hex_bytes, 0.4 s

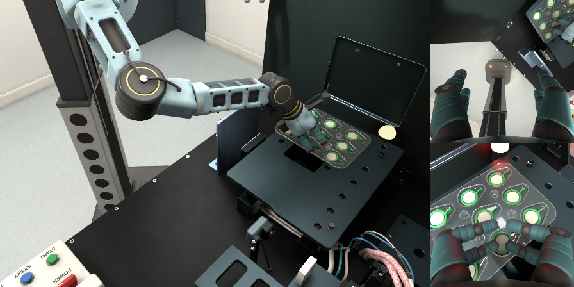R 267 639 667, 61 79 7, 12 0 -99, 10, tips 19 -13 109, 19 13 109, -19 12 108, -19 -13 109. L 95 343 943, 0 100 0, 3 0 -100, 112, tips 19 66 131, 19 -66 131, -19 -66 131, -19 66 131. Camera 786, -1 70 72, 100 1 0

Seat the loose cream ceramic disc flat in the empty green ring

80F800828800800800E91800800800800800800800813815800800800800801800800800800000800800800800800800800800800800800800
